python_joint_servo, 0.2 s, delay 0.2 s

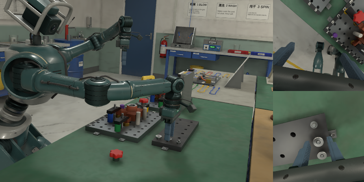R joints 88 31 -84 57 -94 93 -127, 606 -260 46, 0 1 -100, -47 -88 -1, 40. L joints 112 46 -78 96 -70 115 -124, 425 225 263, 0 0 -100, 0 -100 0, 110. Torso joints 273. Base. Camera 376 -1268 467, 8 97 -24, 100 -7 7
right.servo_j([1.535, 0.542, -1.469, 0.990, -1.639, 1.618, -2.208])
right.gripper.move(0.040)
left.servo_j([1.961, 0.806, -1.369, 1.684, -1.218, 2.006, -2.157])
left.gripper.move(0.110)
torso.move(0.273)
base.move(0.000, 0.000, 0.000)

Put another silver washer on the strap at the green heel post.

right.servo_j([1.529, 0.544, -1.470, 0.995, -1.641, 1.611, -2.203])
